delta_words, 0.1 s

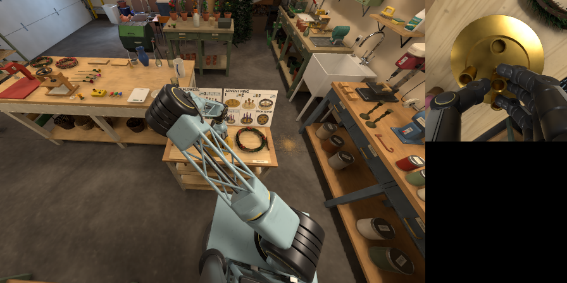R 39 862 624, 0 100 0, 64 0 -77, 22, tips 0 -20 176, 30 9 175, 0 25 180, -30 9 175. Camera 964, 0 83 56, 100 0 0

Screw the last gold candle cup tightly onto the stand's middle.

R right 4 near 1 tipaway 0 close 13t500500500i500500500m500499500r500500500
